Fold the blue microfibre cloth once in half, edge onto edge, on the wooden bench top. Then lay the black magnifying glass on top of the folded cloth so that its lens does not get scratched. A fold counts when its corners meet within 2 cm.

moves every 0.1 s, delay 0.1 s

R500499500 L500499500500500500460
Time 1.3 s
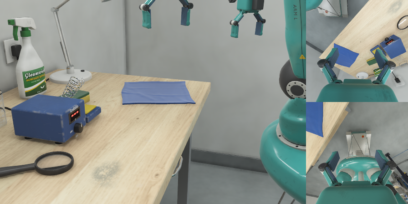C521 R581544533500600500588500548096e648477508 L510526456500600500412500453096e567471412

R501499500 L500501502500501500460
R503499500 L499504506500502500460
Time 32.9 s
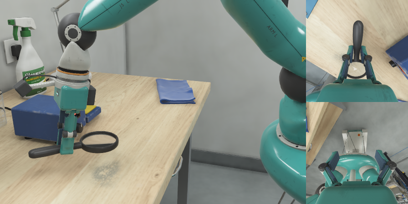C521 R601544535500600500588500548096e666472506 L459579406483598491452500588020e532489414

L541498540501488498500
L539498542501487499500
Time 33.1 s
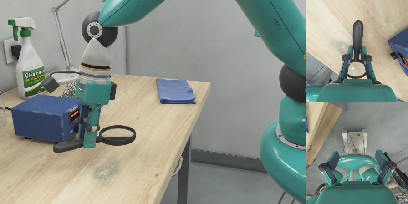C521 R601544535500600500588500548096e666472506 L468579413484598490444500583020e538483416

L539499542500487499500
L539499542500488499500
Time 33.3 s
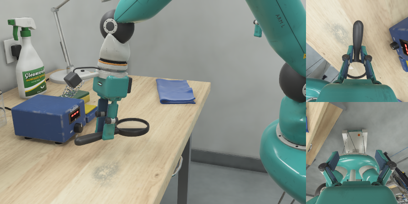C521 R601544535500600500588500548096e666472506 L477579422485598489437499577020e543480418

L539499542501488499500
L539498542501487499500
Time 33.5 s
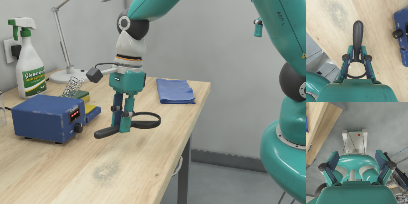C521 R601544535500600500588500548096e666472506 L485579431487598487430500571020e546478419

L539498542501487499500
L538499542500488499500
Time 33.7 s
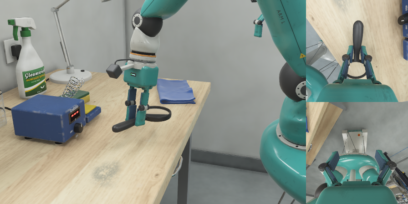C521 R601544535500600500588500548096e666472506 L493579440488598486424499564020e549476421

L536499544500488499500
L532499547501487499500
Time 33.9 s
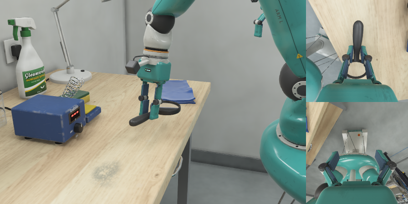C521 R601544535500600500588500548096e666472506 L501579450489598485418499557020e550475423

L527499550501486499500
L520499553500486498500
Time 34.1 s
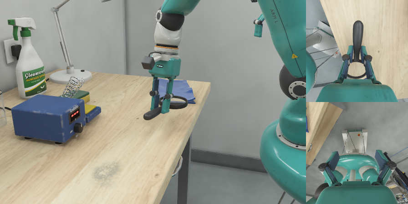C521 R601544535500600500588500548096e666472506 L508579460490598485413499549020e549475426

L515498555500487499500
L511498557501487499500
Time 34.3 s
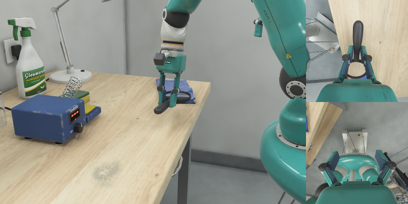C521 R601544535500600500588500548096e666472506 L513579471492598483408500540020e547477432

L509499557501486499500
L509499557501486499500
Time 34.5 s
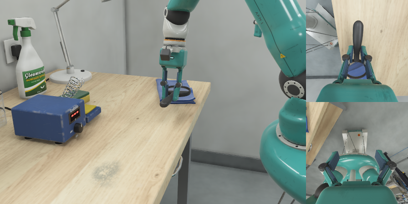C521 R601544535500600500588500548096e666472506 L515578483494598483405500531020e544479440

L509499557501487500500
L509498557500487500500
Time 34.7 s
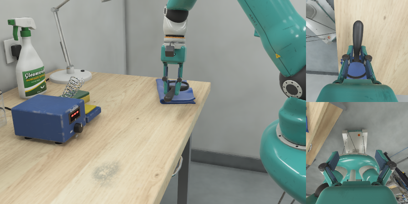C521 R601544535500600500588500548096e666472506 L517578495496598483402500521020e542482449

L509498555500487500500
L508499550501488500500
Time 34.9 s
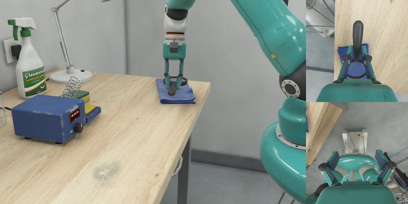C521 R601544535500600500588500548096e666472506 L519578507498598482401500511020e542486459

L507499543501490500500
L505498530501493500500
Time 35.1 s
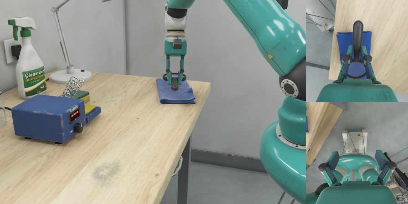C521 R601544535500600500588500548096e666472506 L520578519500598482400500502020e542491467

L503498518501496500500
L502498508501498500500
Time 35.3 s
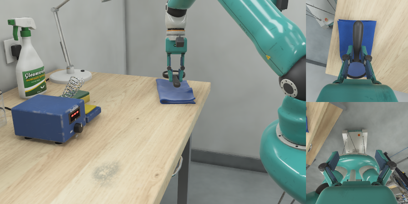C521 R601544535500600500588500548096e666472506 L521578526501598482400500496020e542494473

hold
hold
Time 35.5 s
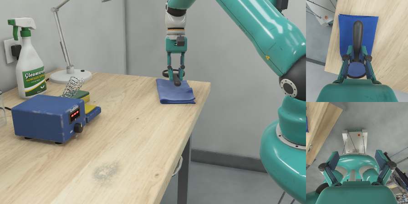C521 R601544535500600500588500548096e666472506 L522578528501598482400500494020e543495474

hold
L500503499
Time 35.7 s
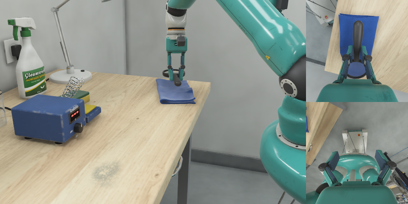C521 R601544535500600500588500548096e666472506 L522578528501598482400500494020e543495474

L500508499
L500513500
